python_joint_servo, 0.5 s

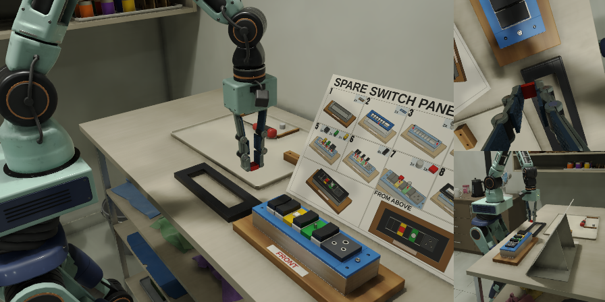R joints 3 25 -32 113 19 46 50, 411 -214 129, 1 1 -100, -99 11 0, 20. Torso joints 380. Base. Camera -73 -866 545, 49 76 -44, 82 -56 -6
arm.servo_j([0.054, 0.442, -0.559, 1.979, 0.335, 0.810, 0.871])
arm.gripper.move(0.020)
torso.move(0.380)
base.move(0.000, 0.000, 0.000)

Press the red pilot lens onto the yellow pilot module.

arm.servo_j([0.359, 0.592, -0.527, 1.739, 0.370, 0.913, 0.545])
arm.gripper.move(0.012)
